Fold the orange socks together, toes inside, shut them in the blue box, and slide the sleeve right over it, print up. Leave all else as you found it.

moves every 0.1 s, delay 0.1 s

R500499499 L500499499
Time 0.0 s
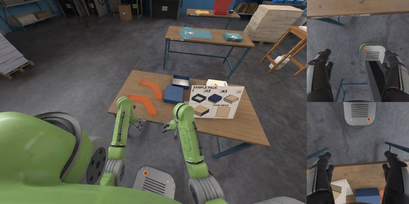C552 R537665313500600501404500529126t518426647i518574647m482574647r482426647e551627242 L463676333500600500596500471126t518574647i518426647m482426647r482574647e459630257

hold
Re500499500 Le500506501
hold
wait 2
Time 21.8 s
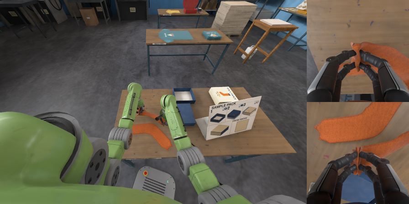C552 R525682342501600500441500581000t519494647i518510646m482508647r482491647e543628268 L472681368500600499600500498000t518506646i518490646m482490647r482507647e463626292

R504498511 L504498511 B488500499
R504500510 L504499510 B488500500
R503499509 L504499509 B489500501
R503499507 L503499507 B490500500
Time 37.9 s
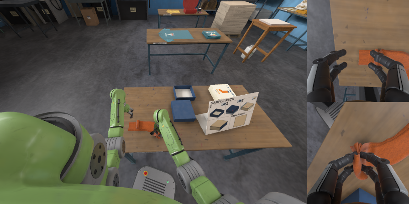C552 R515696324503600498432503573000t519493647i518510646m482510646r482491647e542636255 L446683357500600500600500507057t518537647i518464646m482464647r482536647e456629280

R487493510497495497500
R486497509497495497500
R486500509497495497500
R486502510497495497500m500465478
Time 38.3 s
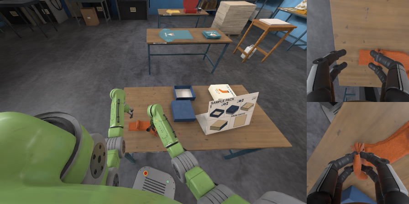C552 R509693328509599493426511566000t519493647i518510646m482510646r482491647e536631264 L446683357500600500600500507057t518537647i518464646m482464647r482536647e456629280

R486504510497495496500
R487506509497496496500
R489508507497496497500
R491509505498497497500
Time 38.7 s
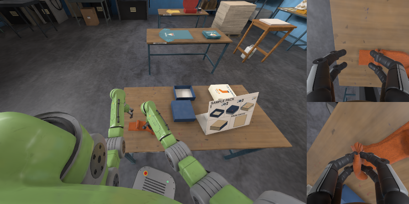C552 R503695333516598489423520561000t519493647i518509646m482510646r482491647e529626273 L446683356500600500600500507057t518537647i518464646m482464647r482536647e456629280

R493509504498497497500
R495508502499498498500
R497506501499499499500
hold
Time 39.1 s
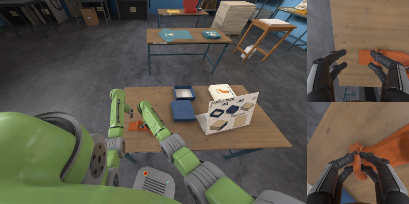C552 R500699335521597486422525557000t519493647i518509646m482510645r482491647e524621279 L446683356500600500600500507057t518537647i518464646m482464647r482536647e456629280

hold
hold
hold
hold
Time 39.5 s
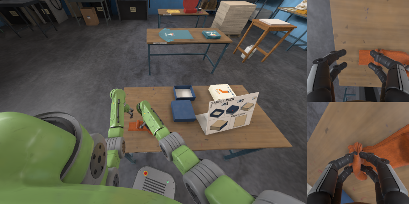C552 R500700335521597485421526556000t519493647i518509646m482510645r482491647e523620280 L446683356500600500600500507057t518537647i518464646m482464647r482536647e456629280

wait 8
R501499499500499500500
R499500501501497500500
R498500503501496500500
R497500504500495500500
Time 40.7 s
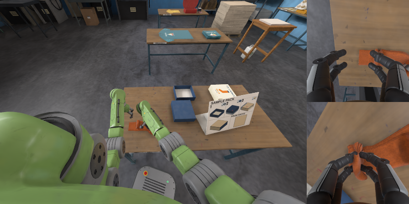C552 R499700336522597486420526554000t519493647i518509646m482510645r482491647e523620280 L446683356500600500600500507057t518537647i518464646m482464647r482536647e456629280

R497501504500495500500
R496500504500495500500
R497500503501495501500
R498499501501497501500
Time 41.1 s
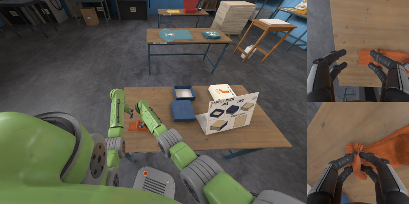C552 R497700338523597488416526548000t519493647i518509646m482510645r482491647e521617283 L446683356500600500600500507057t518537647i518464646m482464647r482536647e456629280

L501498498
hold
hold
R501499499
hold
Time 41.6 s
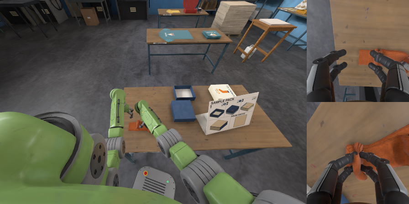C552 R497700339522597488415525547000t519493647i518509646m482510645r482491647e521617283 L446683356500600500600500507057t518537647i518464646m482464647r482536647e456629280

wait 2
R500499499t499525485i500468481m500469482r500533479
R498498500501499501500t499507494i500487492m500487493r500514491
R496497501501498502500t499484499i500512500m500512500r500488499
R495497502501498503500t499476499i500524501m500523501r500477499
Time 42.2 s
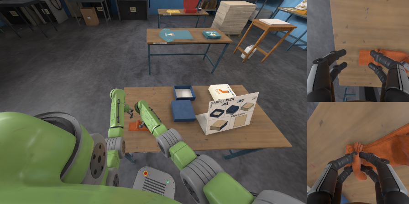C552 R496700339521597489415524547001t519491647i518509645m482510645r482490647e521617283 L446683356500600500600500507057t518537647i518464646m482464647r482536647e456629280

R494496503502498504500t500474500i500528502m500526502r500475500
R495497502502498504500t500485500i500518501m500517501r500482500
R496497501502498503500t500496500i500506500m500506500r500494500
hold
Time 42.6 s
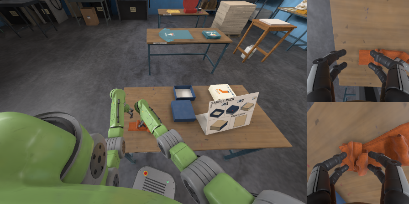C552 R494699341517598492412519545052t518466646i518534647m482534647r482466646e521618282 L446683356500600500600500507057t518537647i518464646m482464647r482536647e456629279

R499499499m500499500
Ri500499500
hold
hold
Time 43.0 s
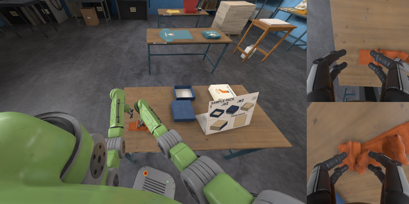C552 R493699341516598493412518544051t518467646i518534647m482534646r482466646e521618282 L446683356500600500600500507057t518537647i518464646m482464647r482536647e456629280

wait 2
R501498497
hold
R501499498
hold
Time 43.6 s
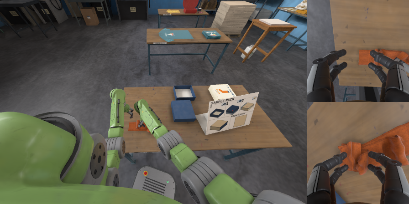C552 R493699341516598493412518544050t518467646i518533647m482533646r482467646e521618282 L446683356500600500600500507057t518537647i518464646m482464647r482536647e456629280

hold
R502497498501499502500t500505500i500495500m500495500r500505500
R504496496502499504500t500511500i500489500m500489500r500511500
R507496494502500505500t500503499i500495499m500495499r500505499
R509495492503500507500t500511497i500483496m500483496r500517496
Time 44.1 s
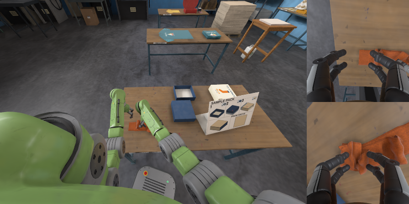C552 R494698340512599494411514544037t518474647i518527647m482527646r482473646e523621279 L446683356500600499600500507057t518537647i518464646m482464647r482536647e456629279

R511499490504500508500t500503500i500497500m500497500r500502500
R511504489504500507500i500498501m500498501r500502501
R509507492503500505500t500502500i500496500m500496500r500503500
R504509495501500503500t500512496i500481494m500481494r500518494
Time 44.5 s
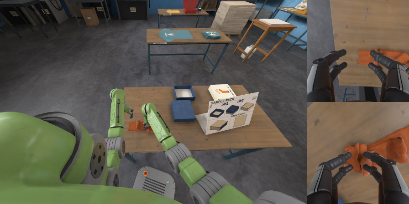C552 R497698337502600500410502544027t518478646i518521646m482521646r482478646e531629270 L446683356500600500600500507057t518537647i518464646m482464647r482536647e456629280

R501511498501500502500t500501500i500498500m500498500r500502500
R501512499t500496502i500507502m500507502r500494502
R501510499500500500500r500489504
R501506499m500509502
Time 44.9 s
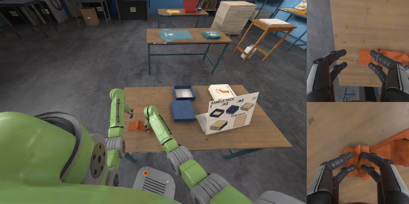C552 R498703336500600501410499544022t518480646i518517646m482517645r482482645e533631268 L446683356500600499600500507057t518537647i518464646m482464647r482536647e456629280

R501503498m500506501
Rm500505502r500497501
hold
Ri500502500m500504501r500496501
Ri500502501m500503501
Rt500503500i500498500m500498500r500500501
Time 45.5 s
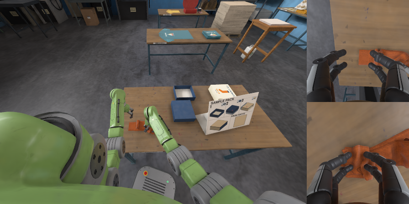C552 R498704337500600501410499544028t518478647i518522646m482524647r482480646e533632269 L446683356500600500600500507057t518537647i518464646m482464647r482536647e456629280

R501501499t500505500i500496500m500495500r500503501
R500501499t500505500i500495500m500495500r500504501
R499501499t500505500i500495500m500495500r500505500
R499501499t500505500i500495500m500494500r500506500
R499500500t500505500i500495500r500506500
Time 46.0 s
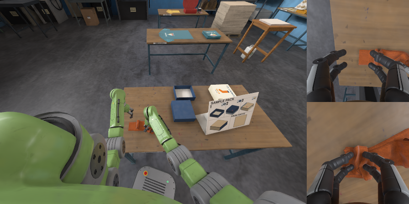C552 R497704337500600501410499544018t518484647i518518647m482520647r482483647e532631269 L446683357500600500600500507057t518537647i518464646m482464647r482536647e456629280

R499500500t500505500i500495500m500494500r500505500
Rt500505500i500495500m500494500r500506500
Rt500505500i500495500m500494500r500506500
Rt500505500i500495500m500494500r500506500
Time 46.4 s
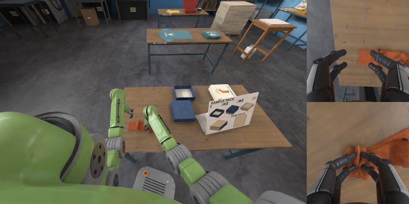C552 R497704337500600501410499544008t518489647i518513647m482515647r482487647e532631270 L446683356500600500600500507057t518537647i518464646m482464647r482536647e456629280

Rt500506500i500494500m500493499r500507499
Rt500506500i500494500m500492499r500508499
Rt500507499i500492499m500494499r500508499
R501501498t500504498i500495498m500496498r500506498
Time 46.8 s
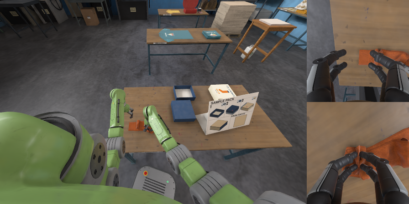C552 R497704338500600501410499544002t518493648i518511648m482512648r482492648e532631270 L446683356500600500600500507057t518537647i518464646m482464647r482536647e456629280

Rt500515493i500480491m500481491r500518491
Rt500524487i500467481m500467482r500531481
Rt500531481i500459472m500459473r500539472
Rr500538473
R500499498m500460474
R500497499
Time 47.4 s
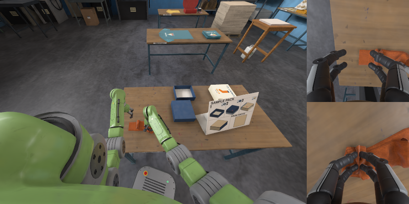C552 R497704337500600501410499544000t518494648i518510648m482511647r482494647e532631270 L446683356500600500600500507057t518537647i518464646m482464647r482536647e456629280

R498495500
R496492501
R495491502500499500500
R493493503
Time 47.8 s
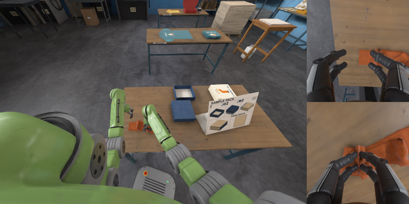C552 R495701338500600501410499544000t518494648i518510648m482511648r482494647e531630270 L446683356500600500600500507057t518537647i518464646m482464647r482536647e456629280

R491495504500498500500
R490496505500497500500
R490498505500497500500
R490499504500496500500
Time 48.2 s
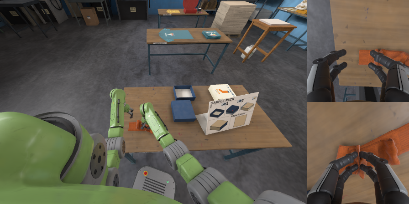C552 R491700340500600500409500541000t518494648i518510648m482511648r482494647e529627273 L446683356500600500600500507057t518537647i518464646m482464647r482536647e456629280

R491501504500496500500
R493503502500497500500
R495503501501497500500
R497503501
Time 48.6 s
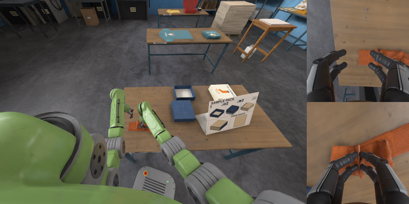C552 R487701342500600500407500536000t518494648i518510648m482511647r482494647e525624277 L446683356500600500600500507057t518537647i518464646m482464647r482536647e456629280

hold
R500500499
hold
hold
hold
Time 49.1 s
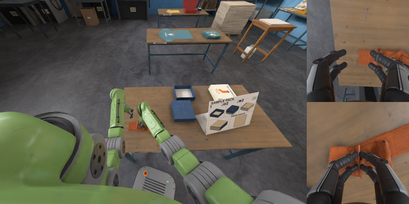C552 R487702343500600501406500535000t518494648i518510648m482511647r482494647e524624277 L446683356500600500600500507057t518537647i518464646m482464647r482536647e456629280

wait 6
R501500499i500460473
R501501499t500524485i500466479m500467480r500531479
R501502499t500506494i500486492m500486492r500510492
Rt500488498i500508498m500507498r500489498
R501500498t500484499i500514499m500513499r500484499
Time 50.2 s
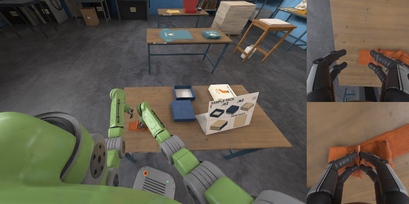C552 R487703343500600501406500535001t518492647i518509647m482510647r482492647e524624278 L446683356500600500600500507057t518537647i518464646m482464647r482536647e456629280

Rt500483500i500517500m500515500r500483500
Rt500491500i500511501m500510501r500488501
Rt500498500i500503500m500503501r500496501
hold
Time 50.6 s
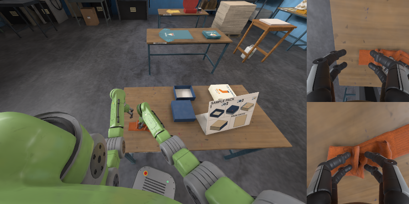C552 R487703343500600501406500535033t518475646i518524646m482524646r482476646e525624277 L446683356500600500600500507057t518537647i518464646m482464647r482536647e456629280

Rt500504499i500493498m500493498r500507498
Rt500509497i500487496m500487496r500513496 Lt500499500i500501500m500501500r500499500
R500494499500499500500t500503499i500494498m500494498r500506498 L501499498t500495500i500505500m500505500r500495500
R501487498t500485502i500515502m500515502r500485502 L502500497
R502478498500498500500t500468502i500534503m500534503r500466503 L504500496t500495500i500505500m500505500r500495500
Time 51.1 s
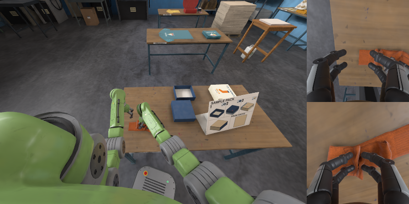C552 R487702342500600501406500535016t518482644i518515644m482515644r482485644e525624277 L446683356500600500600500507054t518535647i518465646m482465647r482535647e456629279

R503471498500497500500t500469501i500535502m500535502r500465502 L506500494t500496499i500506499m500507499r500493499
R506470499500494500500 L508500493t500499500i500500501m500501500r500499500
R509474499499489500500 L509501493i500500501r500499500
R514479499499485500500 L510501495t500500501m500498500
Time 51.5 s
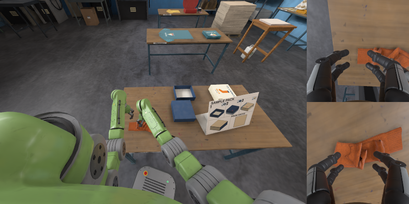C552 R488691342500600501404500530084t518449647i518549647m482550647r482450647e526624275 L449684354500600500600500507043t518530646i518471646m482472646r482529646e457629277

R519481500500484500500 L510501495i500501500
R524484501500484499500 L510501494
R526485501500484499500 L510501494
R529487501499484499500 L510501494
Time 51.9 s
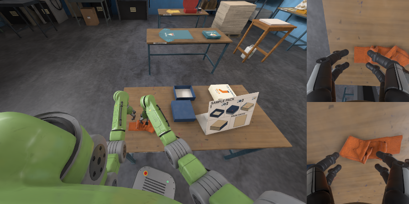C552 R496683343500600501400500507090t518447647i518553647m482553647r482447647e530624274 L452684353500600500600500507044t518530647i518470647m482470646r482530646e458629275

R530489501499484500500 L510500495
R528490502500485500500 L509501496
R526492502500485499500e510494499 L509502496e501501499
R525493502500484499500 L510502495
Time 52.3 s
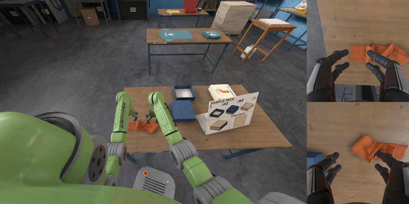C552 R508678344499600501401499483090t518447647i518553647m482553647r482447647e536623273 L456685351500600500600500507044t518530647i518470647m482470646r482530646e458629274

R524495502500484500500 L509502495
R523495501500484500500 L508503495
R523495501500484499500 L508502495
R523494502500484499500 L508503495
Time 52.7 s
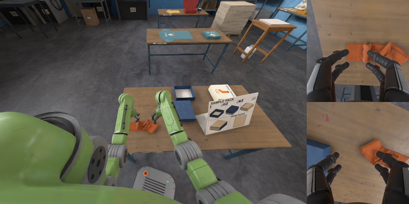C552 R518677346499600500408500460090t518447647i518553647m482553647r482447647e540622272 L460687349500600500600500507044t518530647i518470647m482470646r482530646e459631272

R524495502500485500500 L508504496500501500500
R524495503500485500500 L508505496
R524496503500484500500 L508506495
R523497503500484500500 L507507495
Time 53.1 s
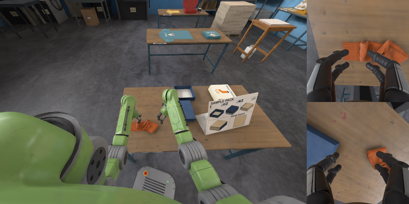C552 R528675348499600500420500440090t518447647i518553647m482553647r482447647e544621272 L463689348500600499600500506044t518530647i518470647m482470646r482530646e460631271

R523498502500484499500 L507508496
R522497502500485499500 L506507496
R521498502500487500500 L505506496500501500500
R516498501500490500500 L504505496
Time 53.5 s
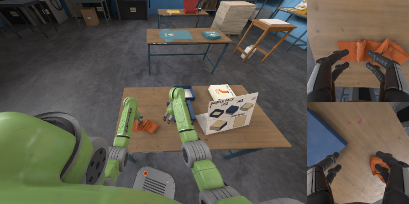C552 R538674349500600500437500422090t518447647i518553647m482553647r482447647e547620273 L466693347500600499600500506044t518530647i518470647m482470646r482530646e460632269

R511499501500493500500 L503503497
R506499500501496500500 L502501498
hold
hold
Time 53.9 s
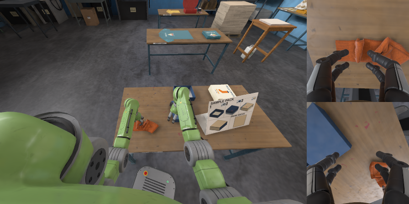C552 R542673350499600500446499416090t518447647i518553647m482553647r482447647e549619273 L467694346500600499600500505044t518530647i518470647m482470646r482530646e460633269

hold
hold
R500500499
hold
R500500499
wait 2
